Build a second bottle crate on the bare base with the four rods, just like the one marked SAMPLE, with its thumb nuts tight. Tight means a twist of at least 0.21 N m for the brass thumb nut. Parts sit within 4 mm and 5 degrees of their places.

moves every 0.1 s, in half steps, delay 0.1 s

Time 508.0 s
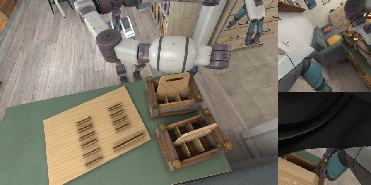C560 R556650372500600500501500600019t521538652i533578653m508576652e457602375 L616618403500600500466500594119t521514652i530370654m506370654e618628521

R496496507503578499500e404506458
R498496508504578498500m500487495e401496463
R496496507505578496500t506531489e401488468
R496496507505578496500e408476475
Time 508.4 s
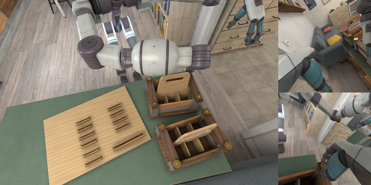C560 R556650372500600500556500583017t519538652i533576653m508575653e438602367 L616618403500600500466500594119t521514652i530370654m506370654e617628522

R497496510504576498500e418464482
R497496510502574497500e430450489
R497496510502572497500e439434497
R498496508502568497500t508531488i498487495m500487494e462418506
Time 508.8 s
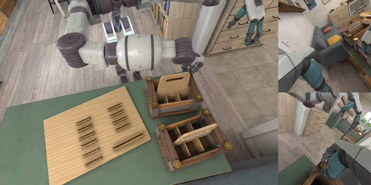C560 R555650373501600501592498539017t519538652i533576654m508576653e421594363 L616618403500600500466500594119t521514652i530370654m506370654e617628521

R499498506501564498500e478408515
R500498504500560500500
R500498504500558500500
R501498503500558500500
